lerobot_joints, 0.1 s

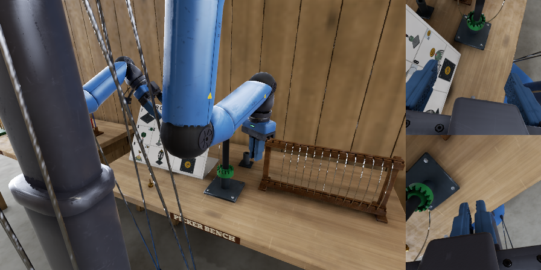R joints 15 -18 121 0 -103 17, 313 -276 960, 0 1 -100, -53 -85 -1, 10. L joints 4 -14 124 44 -104 -75, 353 83 1057, 6 -67 -74, -100 -9 0, 94. Torso joints 841. Base. Camera -331 -381 1309, 84 38 -40, 40 -92 -3
{"right_j1.pos": 14.9, "right_j2.pos": -18.1, "right_j3.pos": 120.9, "right_j4.pos": 0.4, "right_j5.pos": -102.8, "right_j6.pos": 17.3, "right_grip.pos": 10, "left_j1.pos": 3.6, "left_j2.pos": -13.7, "left_j3.pos": 124.5, "left_j4.pos": 43.8, "left_j5.pos": -104.3, "left_j6.pos": -74.6, "left_grip.pos": 100, "t1.pos": 841.2, "forward.pos": 0.0, "left.pos": 0.0, "turn_left.pos": 0.0}

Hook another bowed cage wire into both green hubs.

{"right_j1.pos": 19.5, "right_j2.pos": -14.6, "right_j3.pos": 115.9, "right_j4.pos": -0.1, "right_j5.pos": -101.6, "right_j6.pos": 3.6, "right_grip.pos": 10, "left_j1.pos": 3.6, "left_j2.pos": -13.6, "left_j3.pos": 124.4, "left_j4.pos": 43.8, "left_j5.pos": -104.3, "left_j6.pos": -74.6, "left_grip.pos": 100, "t1.pos": 841.2, "forward.pos": 0.0, "left.pos": 0.0, "turn_left.pos": 0.0}
